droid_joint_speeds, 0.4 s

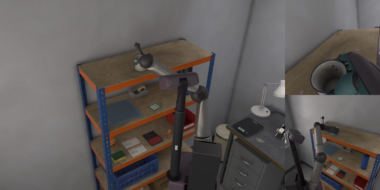R joints -31 22 75 51 -90 95 119, 362 449 726, 49 62 -61, 83 -55 12, 76, tips 17 -1 125, 21 90 125, 4 90 125, -13 87 122, -28 88 109. Torso joints 685. Camera -1062 102 1429, 81 19 -55, 23 -97 0

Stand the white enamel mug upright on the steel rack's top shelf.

[-0.03, 0.00, -0.02, -0.04, -0.01, 0.01, -0.03, 0.37, -0.004, -0.002, 0.000, 0.000, 0.000, 0.000, 0.000, 0.000, 0.000, 0.002, -0.001, 0.000, 0.000, 0.000, 0.000, 0.000]
